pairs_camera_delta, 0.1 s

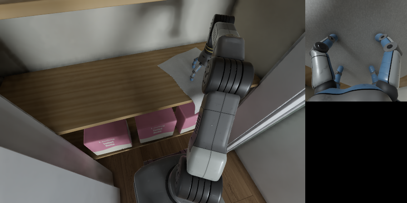R 238 -133 675, 0 57 82, -51 -71 49, 109, tips 0 -61 123, 62 0 123, 0 61 123, -61 0 123. Camera 1338, 0 -57 -82

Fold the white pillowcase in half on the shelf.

position x=+1 y=+3 z=+2 rotation rx=+0.5 ry=+5.2 rz=+7.3 grip=-2 thumb thumb_x=+0 thumb_y=+1 thumb_z=+0 index index_x=-2 index_y=+0 index_z=+0 middle middle_x=+0 middle_y=-1 middle_z=+1 ring ring_x=-1 ring_y=+0 ring_z=+0
